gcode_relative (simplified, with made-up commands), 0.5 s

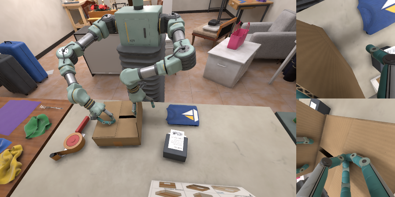R 576 -58 921, 0 64 -77, -1 -77 -64, 0, tips 0 -5 146, 5 4 147, -5 4 146. L 471 104 952, -4 21 -98, -21 96 21, 111, tips 0 63 147, 55 -32 147, -55 -32 147. Base. Camera 965 300 1561, -67 -21 -71, -23 97 -7

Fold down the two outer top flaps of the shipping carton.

T1 G91 G1 X0.0 Y0.0 Z0.0 A0.0 B0.0 C0.0 S39.8
T2 G91 G1 X1.9 Y2.9 Z-0.2 A-0.1 B0.2 C-1.0 S110.5
